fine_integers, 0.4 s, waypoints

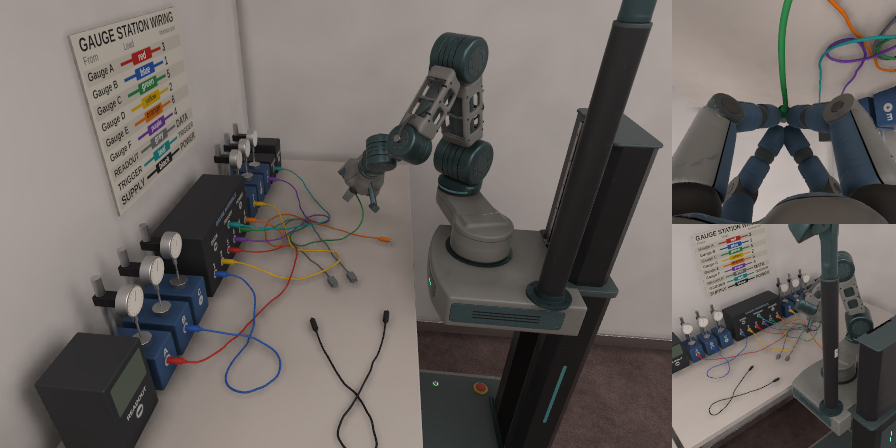R 381 -204 985, 28 -68 -67, 84 -17 52, 7, tips 0 -17 155, 16 0 155, 0 9 152, -9 0 152. Base. Camera 287 956 1566, 11 -85 -52, -99 -13 0
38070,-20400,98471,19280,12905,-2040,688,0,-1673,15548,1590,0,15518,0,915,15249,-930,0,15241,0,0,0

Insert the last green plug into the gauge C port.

42131,-14597,99779,14927,17885,851,39,0,-240,14773,-525,0,14243,0,-526,14346,554,0,14255,-4,0,1
